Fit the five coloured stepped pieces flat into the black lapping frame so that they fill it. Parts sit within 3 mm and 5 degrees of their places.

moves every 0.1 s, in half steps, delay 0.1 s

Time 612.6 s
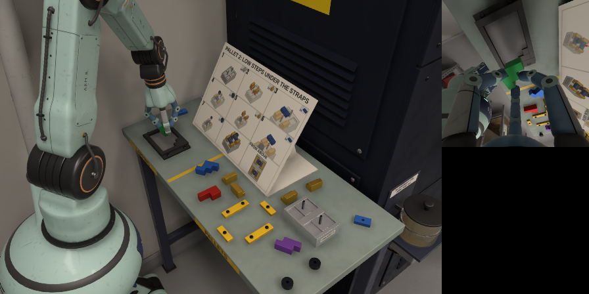C540 R449678488506600499596494471025t500476646i513507646m480512647e433550432

R484558512503506500500
R495542504503504500500
R500524500
Rt499509496i495498498
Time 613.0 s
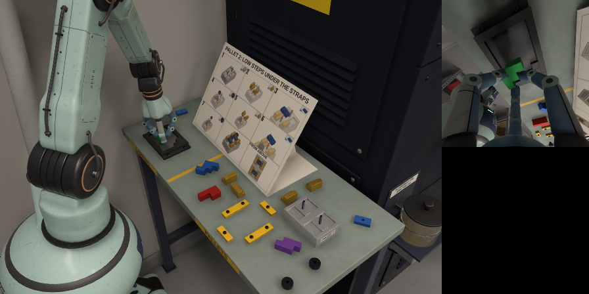C540 R446689491506600499594494467025t500476646i513507645m480512647e435555443

hold
hold
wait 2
R498502501
R500506503500502503500
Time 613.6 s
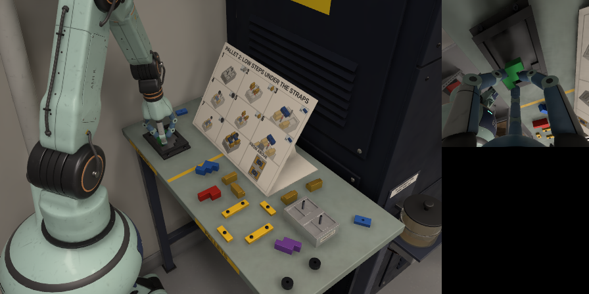C540 R446690491506600500594494467025t500476646i513507646m480512647e435556444

R500508503498504504500
R500510500
R499510498
R500510500
